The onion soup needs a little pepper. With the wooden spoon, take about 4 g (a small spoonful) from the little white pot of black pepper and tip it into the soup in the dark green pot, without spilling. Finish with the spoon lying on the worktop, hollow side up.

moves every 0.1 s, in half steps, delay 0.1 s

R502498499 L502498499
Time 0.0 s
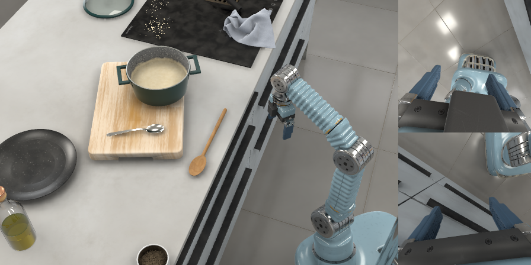C549 R564861568500600500540500408094e615839519 L568861385500600500460500592094e636844397

R502494499 L502492499
R503482501e500484500 L503482501e500484500
R501466502e500468500 L501468502e502468499
R501454502e500456500 L503454501e500456500
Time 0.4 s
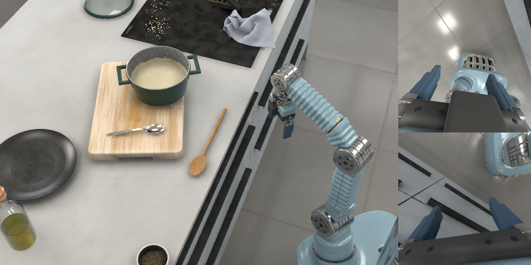C549 R564858568500600500540500408094e615835519 L568858386500600500460500592094e636840397

R502446499e498456504 L502444499e495456503
R502442499e496456505 L502442499e493454508
R503448501e498456501 L500450500e498456504
R501452502e498456501 L501452502e501456502
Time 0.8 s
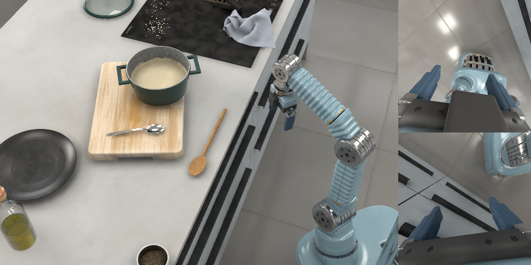C549 R564847568500600500540500408094e614826519 L568847386500600500460500592094e635831398

R503454501e502456499 L502454499e501456497
R502454499e502456499 L503454501e501456497
R502452499e500456500 L502452499e502456499
R502452499e500456500 L503452501e500456500
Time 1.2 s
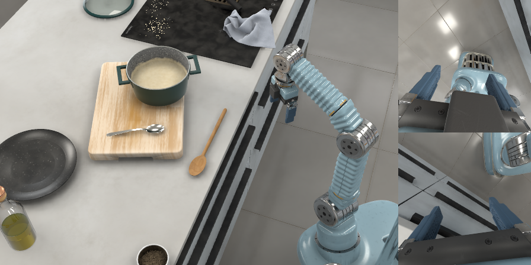C549 R564838568500600500540500408094e615816519 L568838385500600500460500592094e635821398

R503456501e500456500 L503454501e501456497
R503464501e502456496 L502464499e506458494
R503478501e504470495 L502478499e506470494
hold
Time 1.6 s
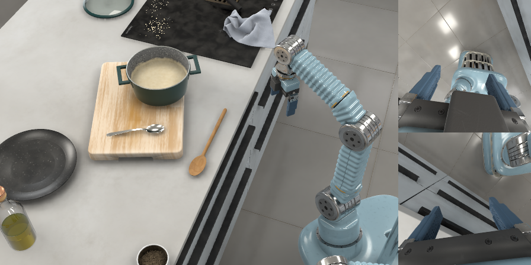C549 R564831568500600500540500408094e615808519 L568831385500600500460500592094e636813397

hold
R500496500
hold
hold
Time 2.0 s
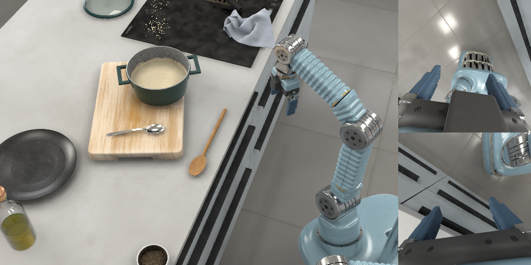C549 R564831568500600500540500408094e615808519 L568831385500600500460500592094e636813397

R497496499499508503500
R490494499500516504493
R480492498501528509500
R472490495502540511486
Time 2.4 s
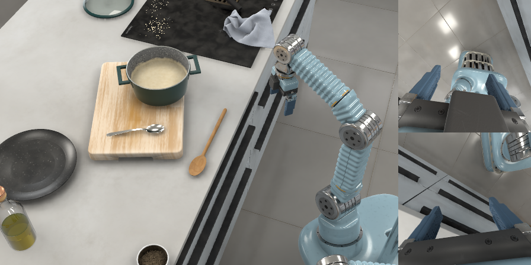C549 R561830568497600500529501404087e614808518 L568830385500600500460500592094e636813397

R465488492501552513500
R459488494499558514492e479498484
R457488493497562515500e473500486
R455488494495564512493e472500491
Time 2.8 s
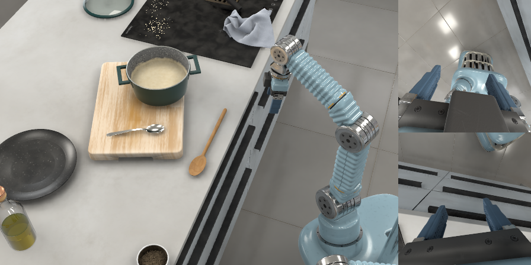C549 R553828566488599503489502401072e610808516 L568830385500600500460500592094e636813397

R455488494492564509500e469502499
R455490494491562508493
R455494494489562509500
R457494493488562507495
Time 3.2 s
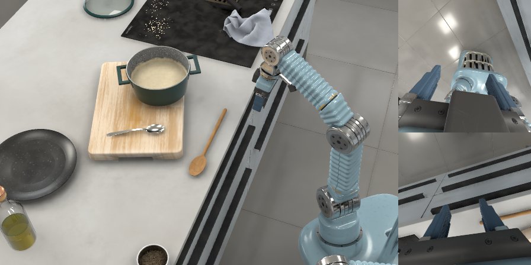C549 R543827565484599503445494416058e604808516 L568830385500600500460500592094e636813397

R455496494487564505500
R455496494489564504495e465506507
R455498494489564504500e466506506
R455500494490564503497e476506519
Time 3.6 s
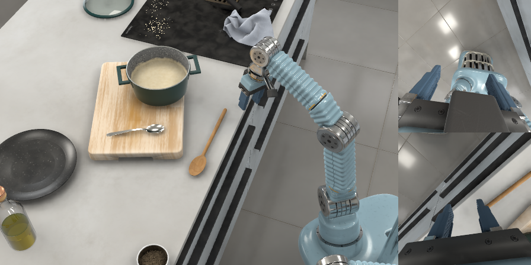C549 R533827563483599503414487451048e596809519 L568830385500600500460500592094e636813397

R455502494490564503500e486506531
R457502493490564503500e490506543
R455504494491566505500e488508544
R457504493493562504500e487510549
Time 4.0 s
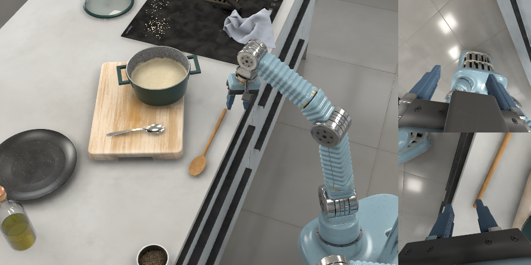C549 R523828562483598504402483495045e594811527 L568830386500600500460500592094e636813397

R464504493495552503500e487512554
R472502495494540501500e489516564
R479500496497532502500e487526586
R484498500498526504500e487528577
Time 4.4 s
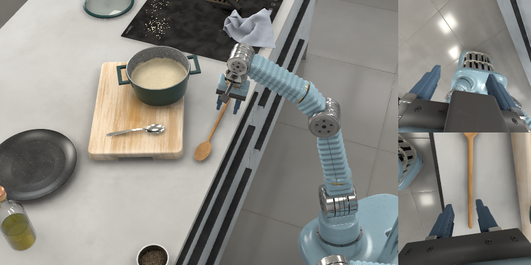C549 R517829561484599506405483527045e591814541 L568830385500600500460500592094e636813397

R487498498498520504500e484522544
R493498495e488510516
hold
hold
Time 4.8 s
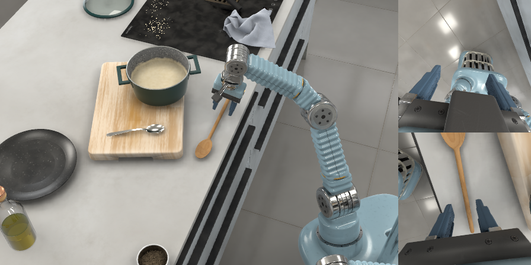C549 R514829561484598506408482536045e589817546 L568830386500600500460500592094e636813397

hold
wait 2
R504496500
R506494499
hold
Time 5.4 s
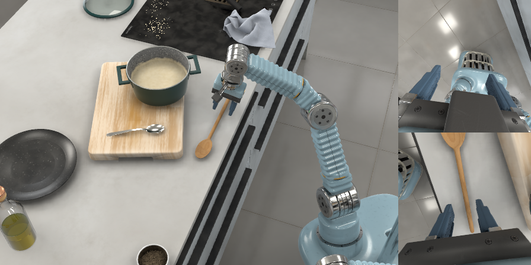C549 R515829561484598506408482536045e589817546 L568830386500600500460500592094e636813397

hold
hold
R505498509
R508500521
R510502538
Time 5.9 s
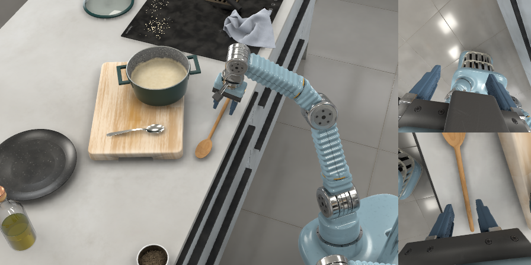C549 R515829563484598506408482536045e589817546 L568830386500600500460500592094e636813397

R513504550501502502500
R514506556
R513506555503500501500
R511504542
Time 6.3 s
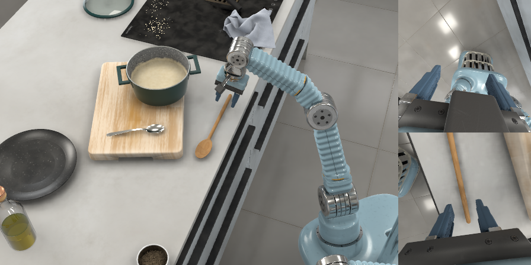C549 R517831574483598507409482536045e590817547 L568830386500600500460500592094e636813397

R508500530
hold
R503498505
hold
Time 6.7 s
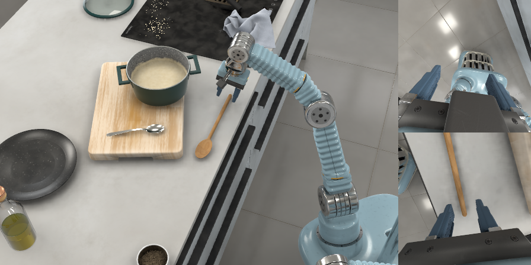C549 R518832578483598507409481536045e590818549 L568830386500600500460500592094e636813397

hold
R503498498500500500493
R503502498
R502504496499500498485
R501506497498500497500
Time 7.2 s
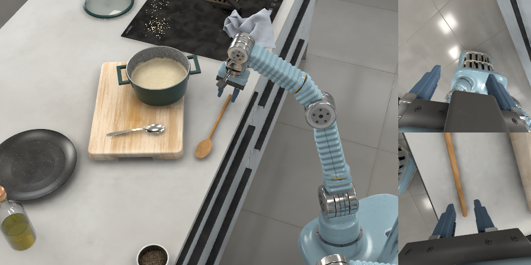C549 R518832577484598507408482536030e590817548 L568830386500600500460500592094e636813397

R502508499498500497500
R502510499e501494490
R503508498e504490479
R503508498e505490481
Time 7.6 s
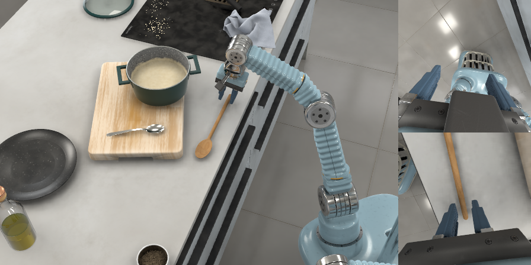C549 R518835577485599506408484536030e590817547 L568830386500600500460500592094e636813397

R503508501e504492484
R503508501e503492485
R503506498
R503508498
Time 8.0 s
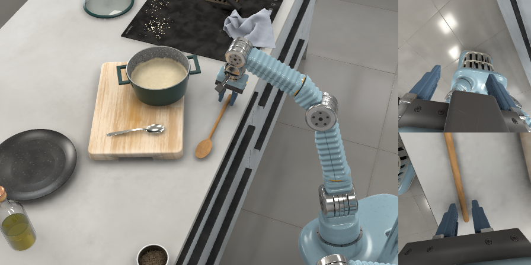C549 R518837578485599506408484536030e591815543 L568830386500600500460500592094e636813397

R502508499
R502508499
R503506498
R504508500
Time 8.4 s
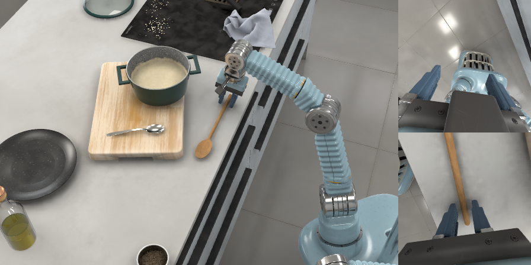C549 R518839577485599506408484536029e591814540 L569830386500600500460500592094e636813397

R502496499
hold
hold
hold
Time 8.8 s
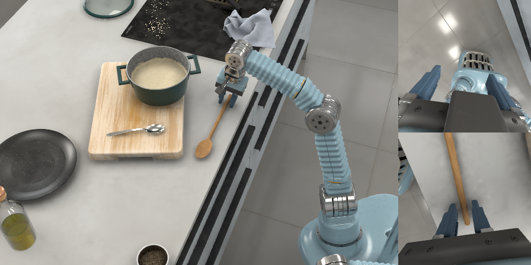C549 R518839577485599506408484536030e591814540 L568830386500600500460500592094e636813397

hold
hold
R503498501500500500487
R503500501500500500470
hold
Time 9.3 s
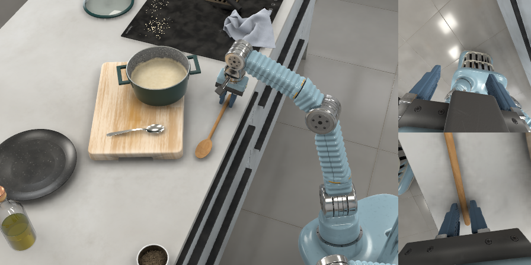C549 R518840577485599506408484536012e591814540 L568830386500600500460500592094e636813397

R503498498
hold
hold
R503496498500502500500
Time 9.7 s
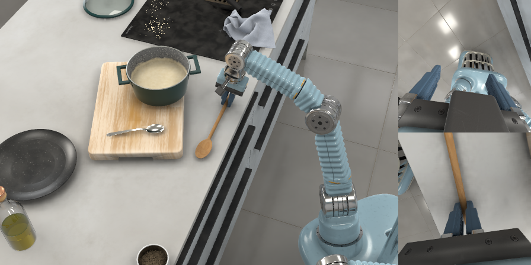C549 R518840577485599506408484536012e591814540 L568830386500600500460500592094e636813397

R503492494
R504488484500506500500e504498495
R509486472500510500500
R513486455500516500500
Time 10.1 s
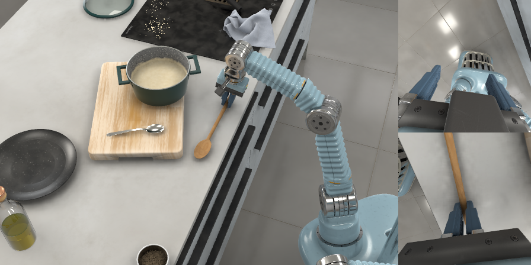C549 R519838574486599507410484540012e592813537 L568830386500600500460500592094e636813397

R516486440498522501500
R517488425498526501500
R517492418500528500500
R519494413500530500500
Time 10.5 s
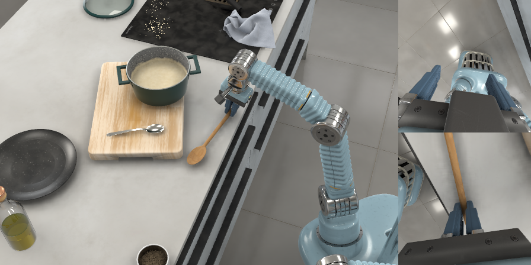C549 R522837560487599509419484556012e595810521 L568830386500600500460500592094e636813397

R520496410500532500500
R518496411499532498500
R516496412497530499500
R514498413498530501500
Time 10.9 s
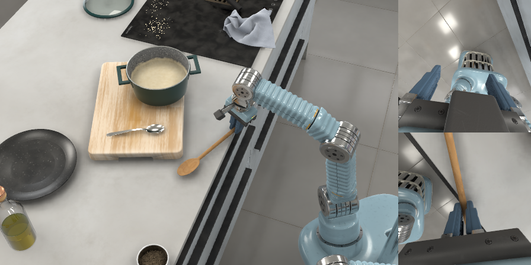C549 R525836541490599512434484573012e599809505 L568830385500600500460500592094e636813397

R513500419498528501500e507510429
R512504428500524500500e503512438
R510506441500520500500
R507506457498514501500
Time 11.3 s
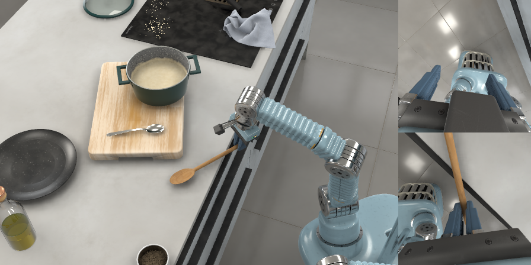C549 R527838526492599514448484584012e601812492 L569830385500600500460500592094e636813397

R505506472498508501500
R502506487499504498500
hold
R500500500498500501500
